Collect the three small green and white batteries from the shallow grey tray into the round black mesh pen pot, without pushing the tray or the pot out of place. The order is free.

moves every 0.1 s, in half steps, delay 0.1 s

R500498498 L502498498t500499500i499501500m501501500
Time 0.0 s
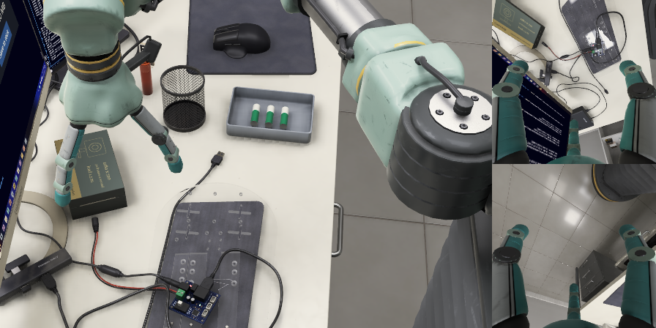C548 R673668465500600500401500513142t500418647i571541647m429541647e721618414 L463668403500600500599500487142t500582647i571459647m429459647e516618446

L509502509t500491500i492505500m508505500
L522510528t500488500i490506500m510506500
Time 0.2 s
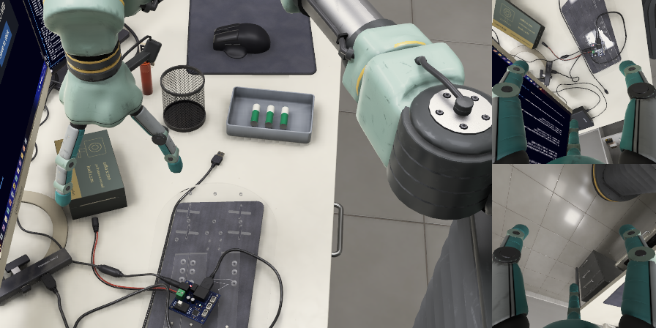C548 R673668465500600500401500513142t500418647i571541647m429541647e721618414 L463668403500600500599500487142t500581647i570460647m430460647e517618446

R503498496 L540520555t500489500i490505500m510505500
L558532582t500492500i490505500m510505500
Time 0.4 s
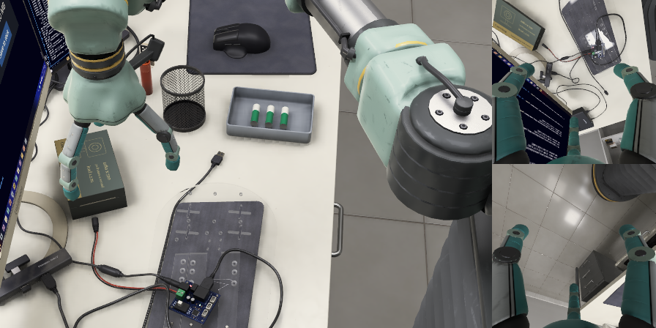C548 R673668465500600500401500513142t500418647i571541647m429541647e720618414 L464669406500600500599500487127t500572647i562464647m438464647e518618446

L570538598t500494500i490505500m510505500
L575542606t500495500i491506500m509506500
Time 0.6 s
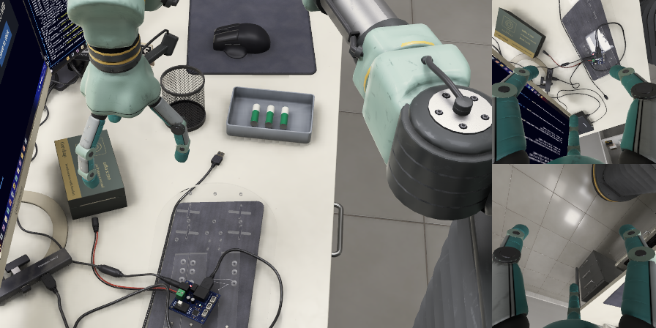C548 R673668465500600500401500513142t500418647i571541647m429541647e720618414 L469672413500600500599500487115t500567647i556467647m444467647e525619448

L577544607t500495500i491506500m509506500
L575546606t500493500i490506500m510506500
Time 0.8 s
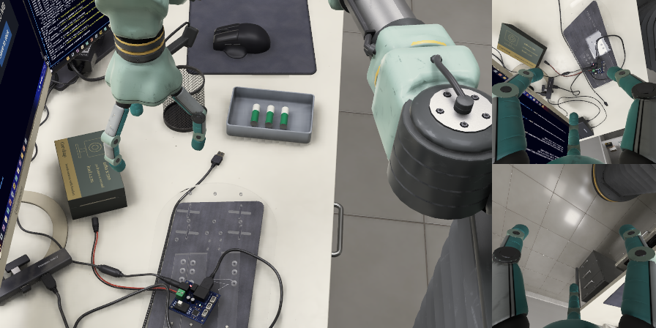C548 R674668465500600500401500513142t500418647i571541647m429541647e721618414 L475675421500600499599500487104t500563647i551471647m449471647e535620451

L575546606t500492500i490506500m510506500e615520505
L573548606t500491500i490506500m510506500e605522500
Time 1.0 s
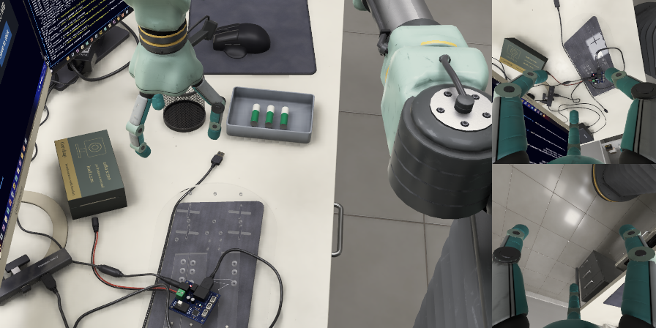C548 R674668465500600500401500513142t500418647i571541647m429541647e721618414 L481679430500600499599500487092t500559647i545474647m455474647e544622452

L575548606t500492500i490506500m510506500e598524495
L573548606t500492500i489506500m511506500
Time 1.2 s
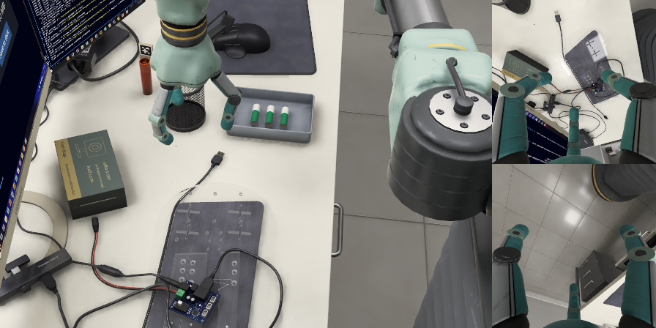C548 R674668465500600500401500513142t500418647i571541647m429541647e721619414 L486683439500600499599500487079t500553647i539478647m461478647e553623452

L573550606502498500500t500491500i489506500m511506500
L573552606t500489500i489506500m511506500
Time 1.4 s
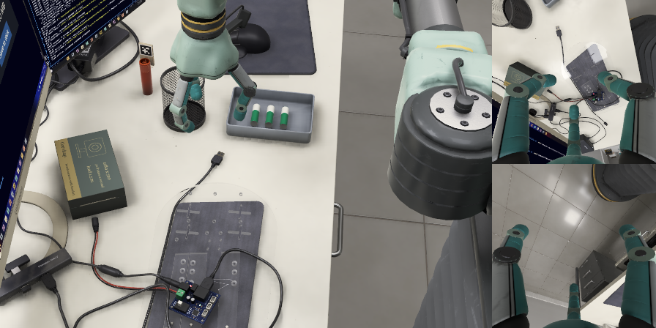C548 R674667465500600500401500513142t500418647i571541647m429541647e721618413 L492687447500600499599500487066t500548647i533481647m467481647e560625452

L573554604t500488500i489506500m511506500
L573554606t500487500i495503500m505503500
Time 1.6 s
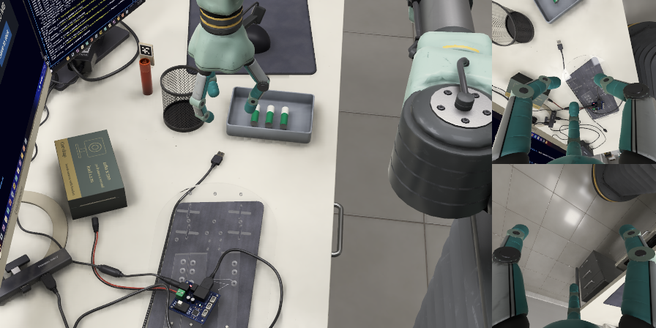C548 R674668465500600500401500513142t500418647i571541647m429541647e721618413 L498691456500600499599500488052t500541647i526485647m474485647e566627451

L571558604t500487499i495503499m505503499
L569560604t500487500i496502500m504502500
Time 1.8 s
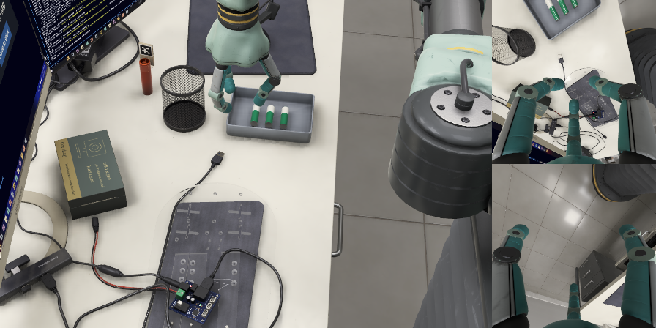C548 R674668465500600500401500513142t500418647i571541647m429541647e721618413 L504696465500600499599500488040t500533647i522487647m478487647e571628449

L570564600t500497499i493504498m507504498
L568566599t500490496i483510493m517510493
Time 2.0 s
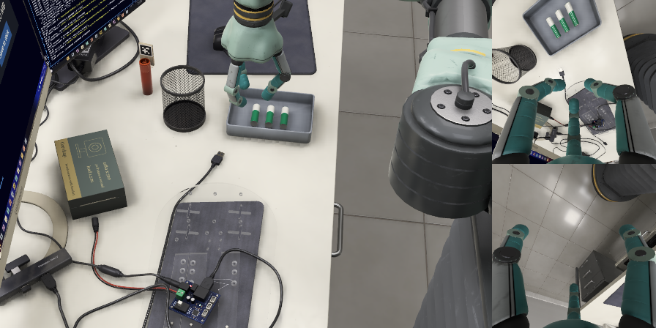C548 R674668465500600500401500513142t500418647i571541647m429541647e721618413 L510701473500600499599500488031t500525647i520489647m480489647e574630449

L566572595t500497499i497502499m503502499
L565576593t500491497i493504496m507504496
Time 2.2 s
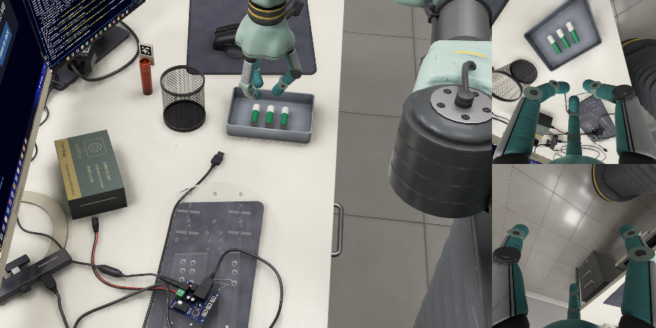C548 R674668465500600500401500513142t500418647i571541647m429541647e721618413 L515707481500600499599500488015t500522645i511494643m489494643e575633448

L556580581t500501502i509495503m491495503
L546582568
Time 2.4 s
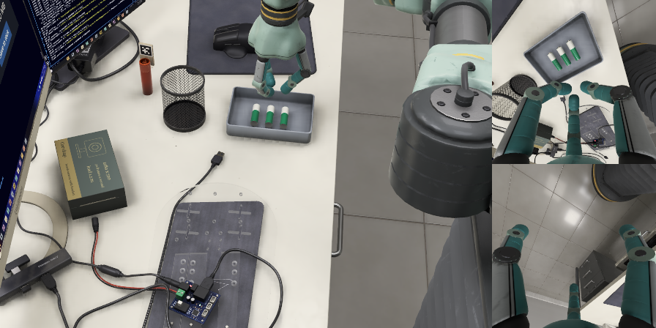C548 R674668465500600500401500513142t500418647i571541647m429541647e721618413 L520713489500600499599500488012t500518644i510494643m490494643e575636447

L532574545
L516558525i503498502m497498502
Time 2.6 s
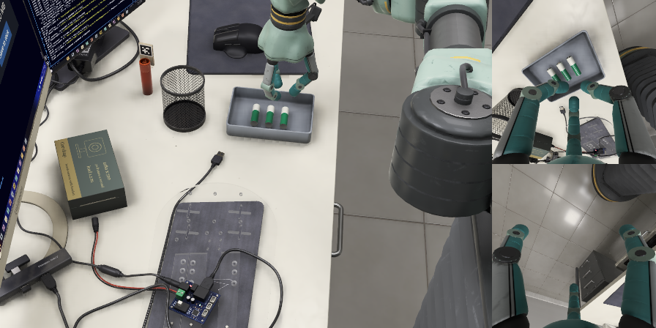C548 R674668465500600500401500513142t500418647i571541647m429541647e721618413 L525721495500600499599500488025t500521646i518490646m482490646e572642447

L507536509
hold
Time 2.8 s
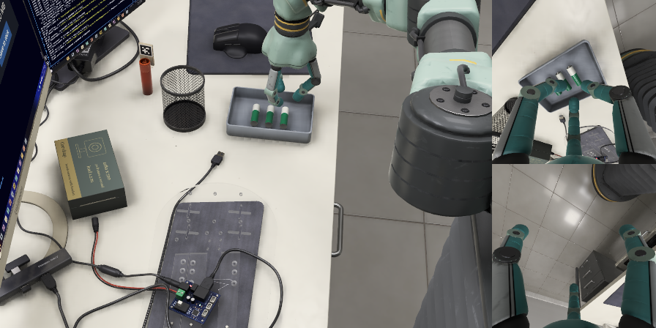C548 R674668465500600500401500513142t500418647i571541647m429541647e721618413 L526725497500600499599500488027t500521646i519489647m481489647e571644446

hold
hold
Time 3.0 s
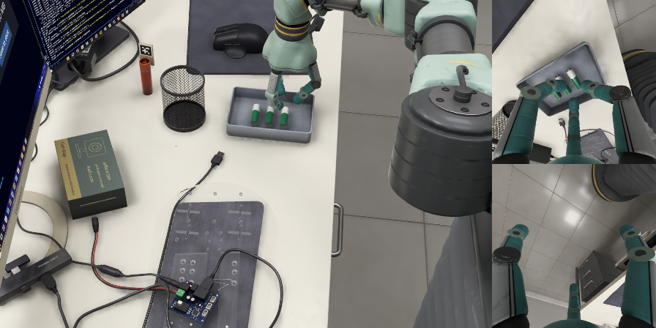C548 R674668465500600500401500513142t500418647i571541647m429541647e721618413 L526726497500600500599500488027t500521646i519489647m481489647e571645446

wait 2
L498496498
L497494495
hold
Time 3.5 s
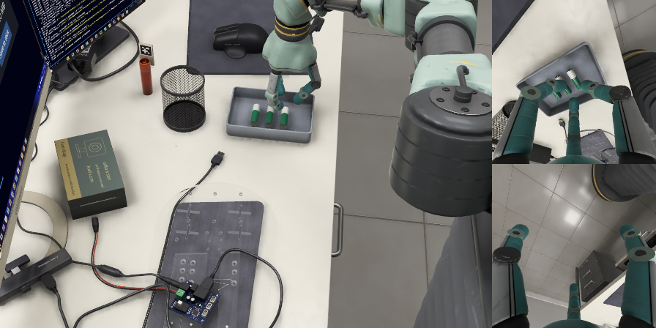C548 R674668465500600500401500513142t500418647i571541647m429541647e721618413 L526726497500600500599500488027t500521646i519489647m481489647e571645446

hold
hold
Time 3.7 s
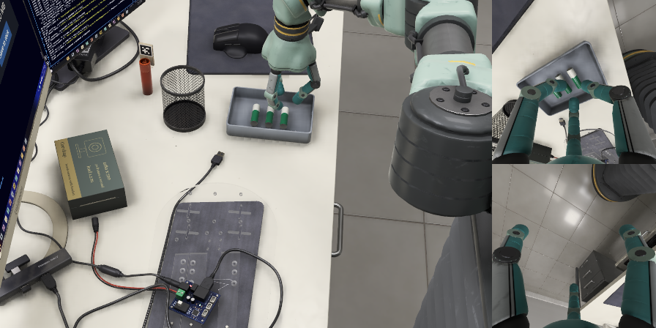C548 R674668465500600500401500513142t500418647i571541647m429541647e721618413 L526726496500600500599500488027t500521646i519489647m481489647e571645446

L500500498
L499520496
L497542491500498500500
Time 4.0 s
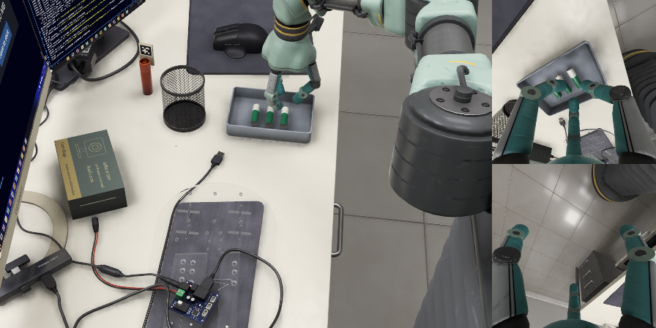C548 R674668465500600500401500513142t500418647i571541647m429541647e721618413 L526726497500600500599500488027t500521646i519489647m481489647e571645446

L495552491
L495546493
